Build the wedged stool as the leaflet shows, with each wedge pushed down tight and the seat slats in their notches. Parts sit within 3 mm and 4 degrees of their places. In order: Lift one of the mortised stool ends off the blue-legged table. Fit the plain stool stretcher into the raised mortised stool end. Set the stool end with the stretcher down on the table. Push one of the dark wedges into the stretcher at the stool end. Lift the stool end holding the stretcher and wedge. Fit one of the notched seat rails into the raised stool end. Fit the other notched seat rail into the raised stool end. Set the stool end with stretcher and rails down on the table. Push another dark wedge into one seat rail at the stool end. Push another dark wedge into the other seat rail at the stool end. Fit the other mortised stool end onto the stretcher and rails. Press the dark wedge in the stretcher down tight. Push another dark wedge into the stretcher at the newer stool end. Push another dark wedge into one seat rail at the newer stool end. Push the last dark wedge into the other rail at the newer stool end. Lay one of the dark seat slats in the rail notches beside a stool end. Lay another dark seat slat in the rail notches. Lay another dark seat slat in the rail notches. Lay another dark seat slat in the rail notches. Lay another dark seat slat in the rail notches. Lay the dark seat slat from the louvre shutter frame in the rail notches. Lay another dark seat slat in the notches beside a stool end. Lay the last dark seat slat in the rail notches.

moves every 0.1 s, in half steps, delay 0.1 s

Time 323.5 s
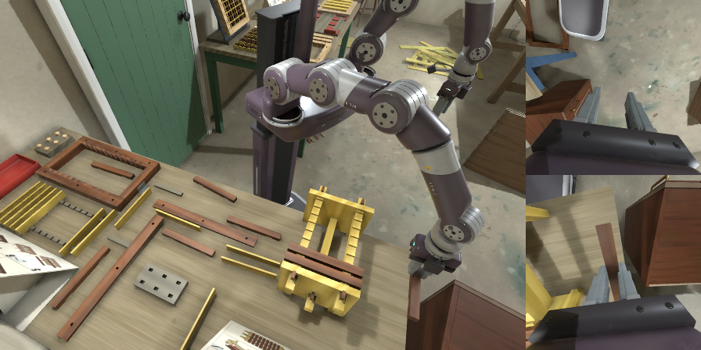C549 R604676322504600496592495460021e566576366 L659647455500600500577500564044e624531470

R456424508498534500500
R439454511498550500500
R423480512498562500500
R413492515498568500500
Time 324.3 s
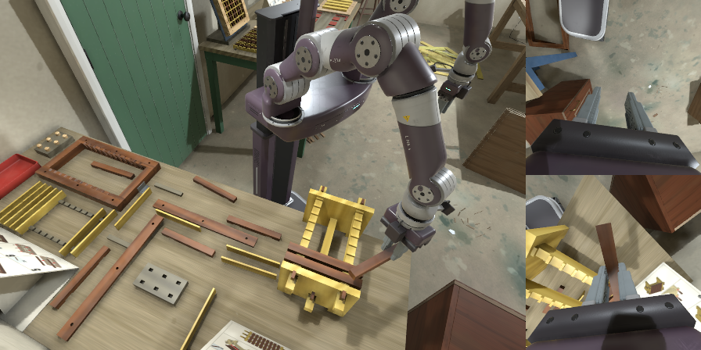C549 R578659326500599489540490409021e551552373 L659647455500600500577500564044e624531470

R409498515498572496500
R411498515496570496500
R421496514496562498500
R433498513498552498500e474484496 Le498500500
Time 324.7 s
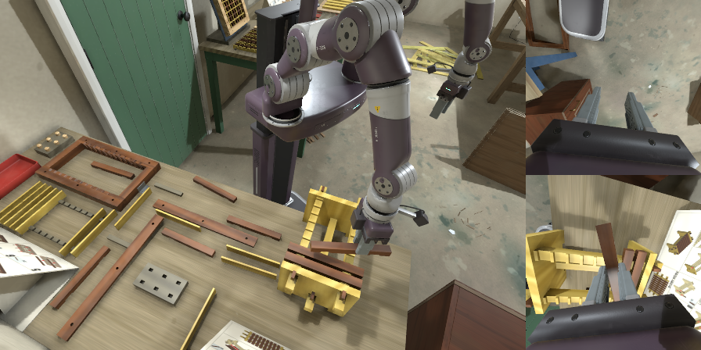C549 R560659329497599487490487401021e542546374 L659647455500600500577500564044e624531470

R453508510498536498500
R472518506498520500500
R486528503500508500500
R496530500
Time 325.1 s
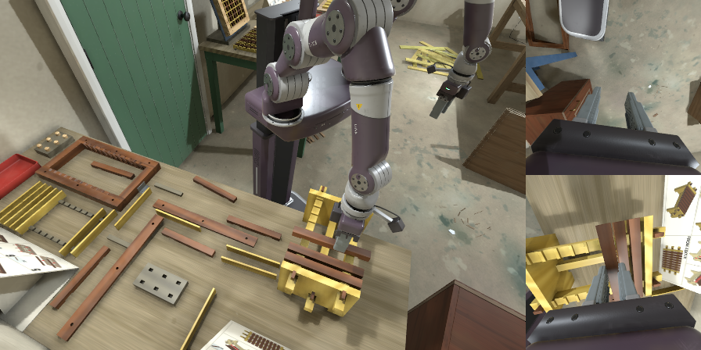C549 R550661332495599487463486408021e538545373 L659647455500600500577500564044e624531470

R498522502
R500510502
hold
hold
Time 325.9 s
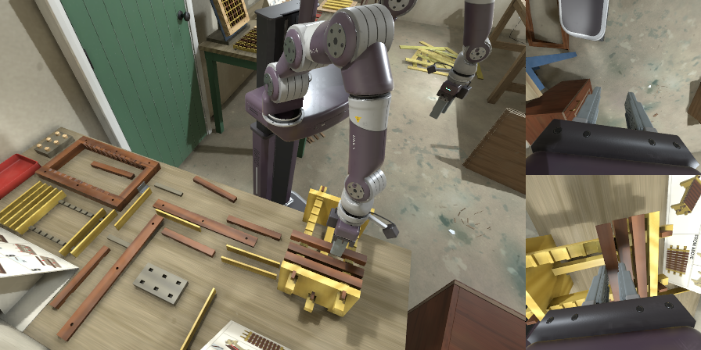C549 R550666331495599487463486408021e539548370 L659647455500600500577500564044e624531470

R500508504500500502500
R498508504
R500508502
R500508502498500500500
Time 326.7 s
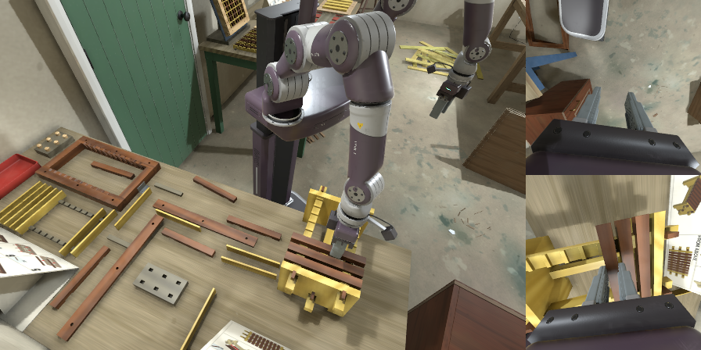C549 R550670332495599486463485408021e540551369 L659647455500600500577500564044e624531470

R498500500
R500500500
R498502500
R498504502
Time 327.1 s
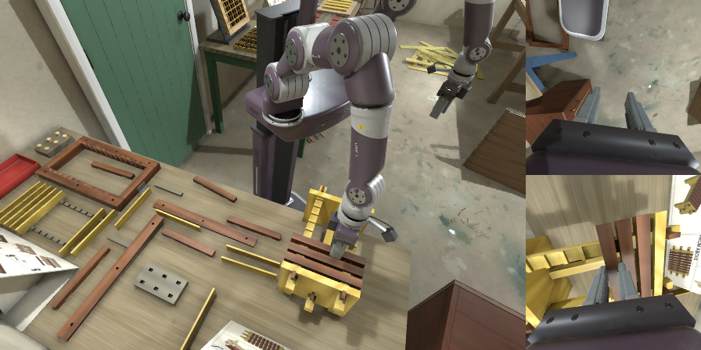C549 R550670332494599487463485408021e541551369 L659647455500600500577500564044e624531470

R500504504
R500506506
R498498500500500500500
hold
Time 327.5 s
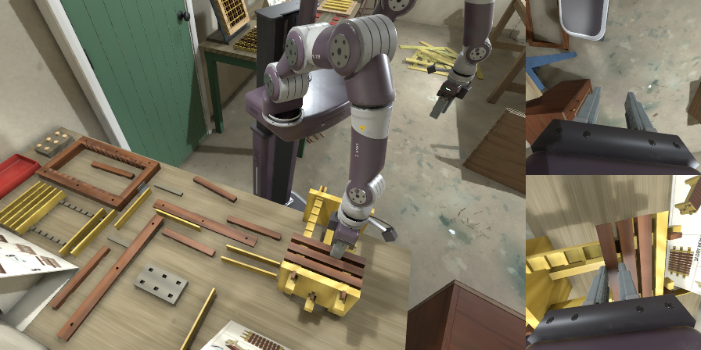C549 R550670332494599486463485409021e541552369 L659647455500600500577500564044e624531470

hold
hold
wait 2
R498496500
R498494498
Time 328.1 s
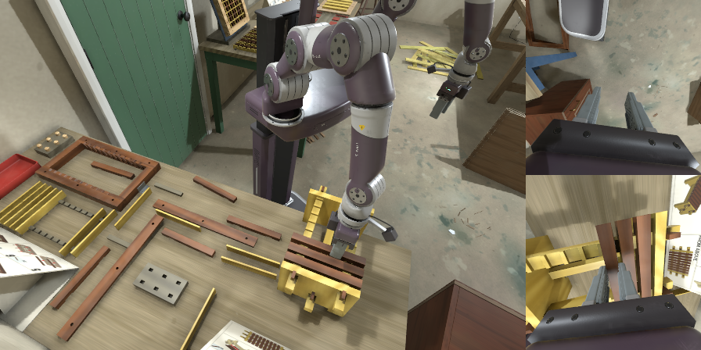C549 R550670332493599486463485408021e541551369 L659647455500600500577500564044e624531470

R496490500
R496486500502500498500
hold
R498494502
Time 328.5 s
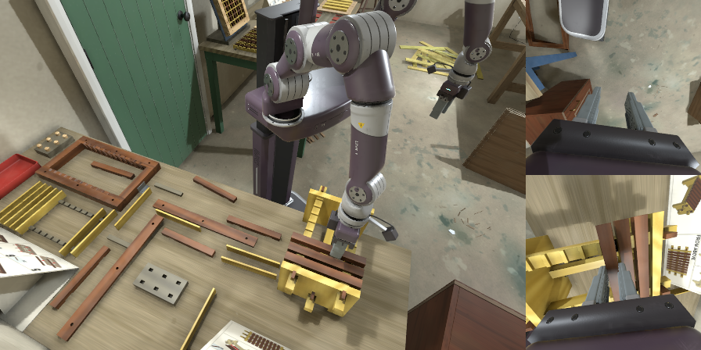C549 R550668331494599487463485408021e540550369 L659647455500600500577500564044e624531470

hold
hold
hold
R500500502
R502504504
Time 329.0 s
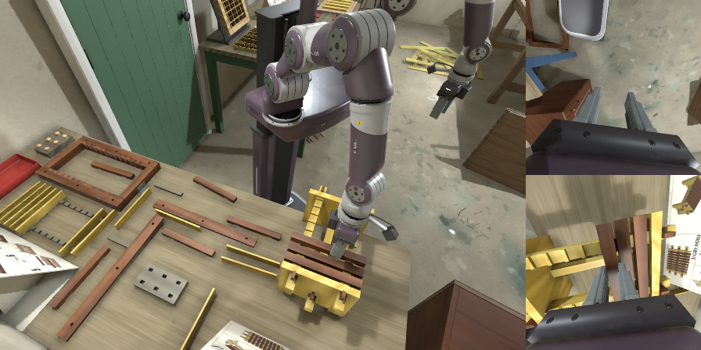C549 R550668331494599487463486408021e540550369 L659647455500600500577500564044e624531470

R502506504
R502506502
R500504502
R496502502
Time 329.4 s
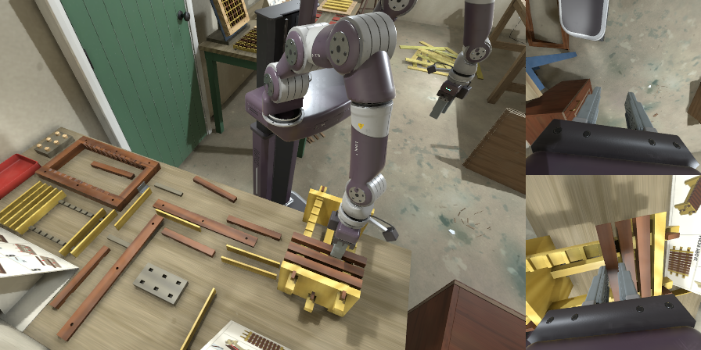C549 R551669332494599487463486408021e541551369 L659647455500600500577500564044e624531470

R498500502
R502498500
R502500500
R500502500
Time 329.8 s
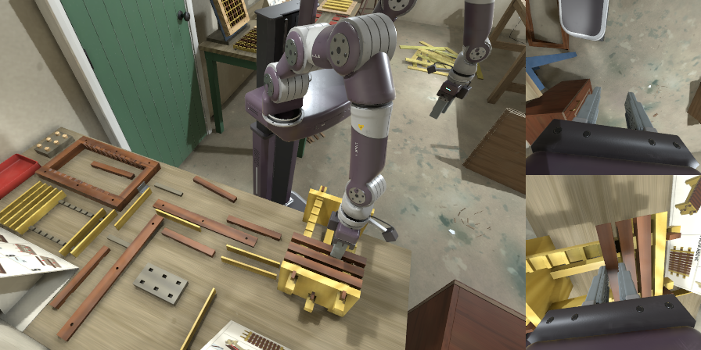C549 R551670332494599487463486408021e541551369 L659647455500600500577500564044e624531470

R500502502
R500500504
R500500504
R500502504500500500500
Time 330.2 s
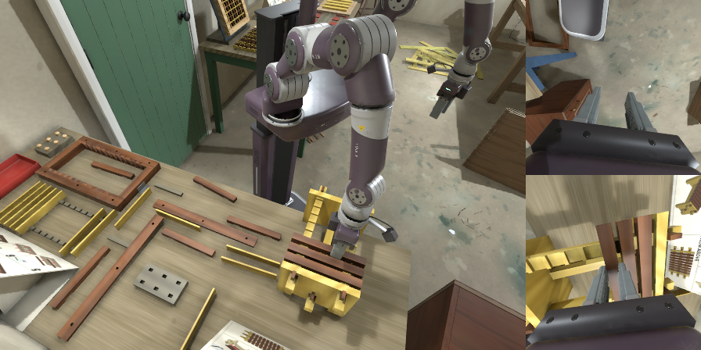C549 R551670332494599487463486408021e541552368 L659647455500600500577500564044e624531470

R498504504
hold
hold
R500502504500500500515
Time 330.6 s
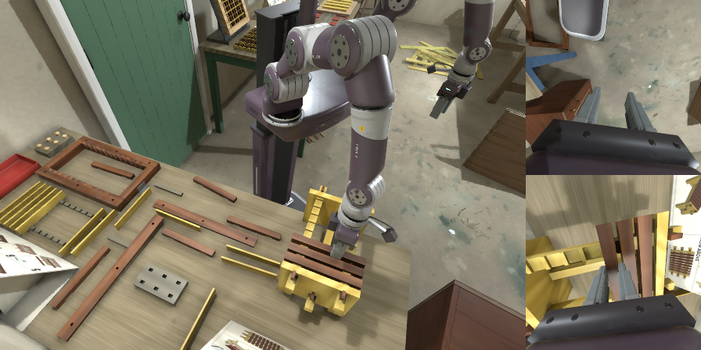C549 R551670332494599487463485408021e541552368 L659647455500600500577500564044e624531470

R500502504500500500504
hold
hold
hold
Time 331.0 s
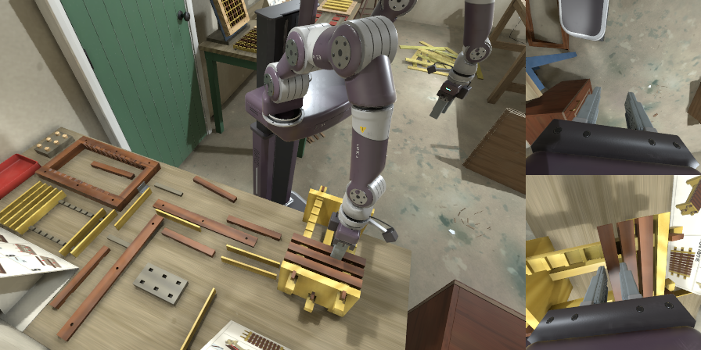C549 R551671332494599487463485408025e541552368 L659647455500600500577500564044e624531470

hold
hold
R496486504
R494472504
R488450503
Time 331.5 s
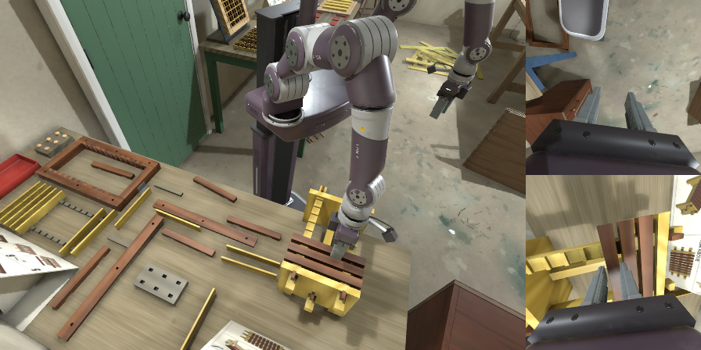C549 R551670332494599487463485408025e541551369 L659647455500600500577500564044e624531470

R474434504502500500500
R448432508504500502500
R421444514506500502516
R396468524506500502500
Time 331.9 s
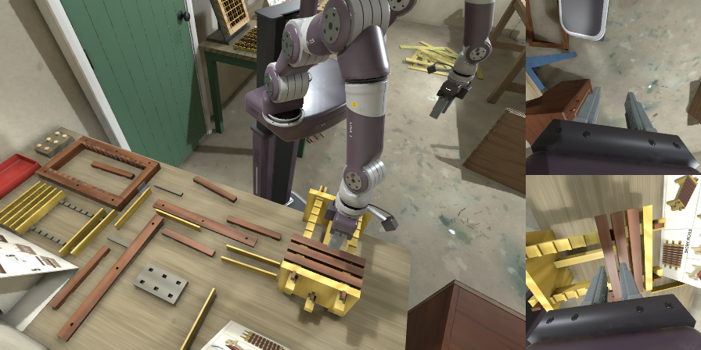C549 R545658333494599488463486408025e535542374 L659647455500600500577500564044e624531470

R380494532508500501500
R376516532508502501500
R376530528506502502500
R374536528506500502500
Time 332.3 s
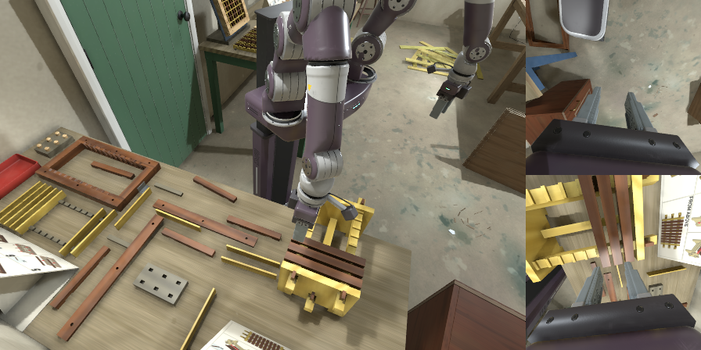C549 R522656339494600493462491408041e522538376 L659647455500600500577501564044e624531470

R370536530506500500500
R370536532506502500500
R372538530504502500500
R370536528504502500500
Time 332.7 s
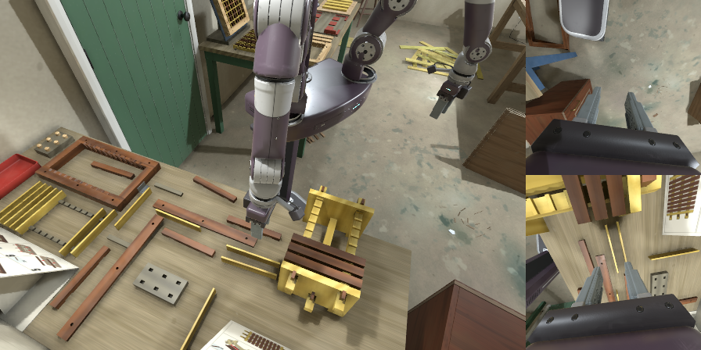C549 R496664345495600497462495408041e505542373 L659647455500600500577501564044e624531470

R368536527504502500500
R370544526502502498500
R374554528502500498500
R378568528502500500500
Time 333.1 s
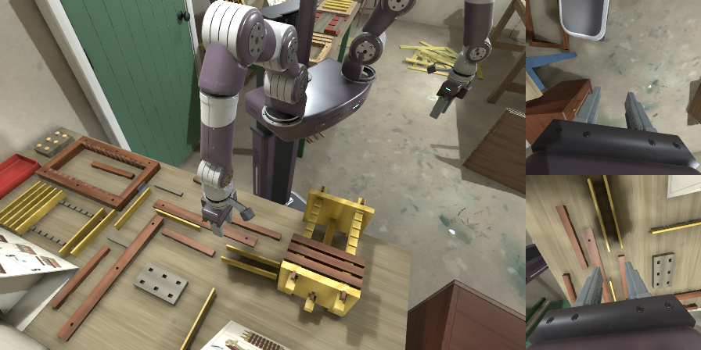C549 R470672350498600499460499408041e484550373 L659647455500600500577501564044e624531470

R386580525500502500500
R409582521
R439574517
R469554513500500502500
